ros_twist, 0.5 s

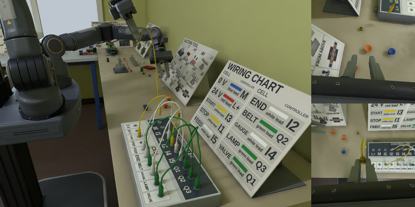R 414 -184 1152, 42 5 -91, 8 -100 -1, 11. L 588 49 923, 3 -64 -77, -100 -4 0, 26. Base. Camera 276 -983 1267, 23 88 -42, 97 -25 0

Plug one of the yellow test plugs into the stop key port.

right_twist: {linear: {x: 0.000, y: 0.000, z: 0.000}, angular: {x: 0.00, y: 0.00, z: 0.00}}
right_gripper: {position: 0.000}
left_twist: {linear: {x: 0.000, y: 0.000, z: 0.000}, angular: {x: 0.00, y: 0.00, z: 0.00}}
left_gripper: {position: 0.026}
cmd_vel: {linear: {x: 0.000, y: 0.000}, angular: {z: 0.000}}
